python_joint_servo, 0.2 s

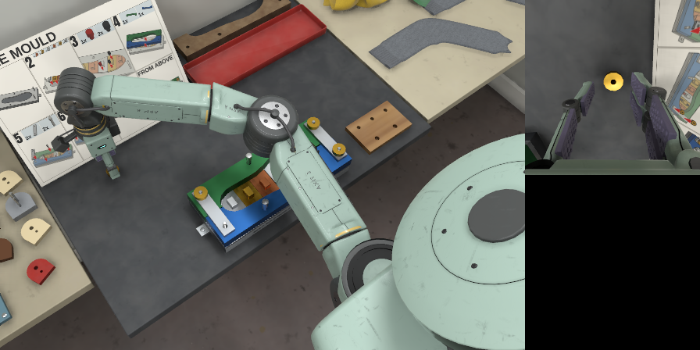R joints 14 99 -84 66 -84 99 -29, 818 216 52, 0 0 -100, 99 -13 0, 48. Torso joints 580. Base. Camera 143 312 1038, 39 -31 -87, -60 -80 2
arm.servo_j([0.236, 1.731, -1.474, 1.157, -1.463, 1.722, -0.502])
arm.gripper.move(0.048)
torso.move(0.580)
base.move(0.000, 0.000, 0.000)

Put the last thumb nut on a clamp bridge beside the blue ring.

arm.servo_j([0.235, 1.731, -1.475, 1.152, -1.463, 1.723, -0.507])
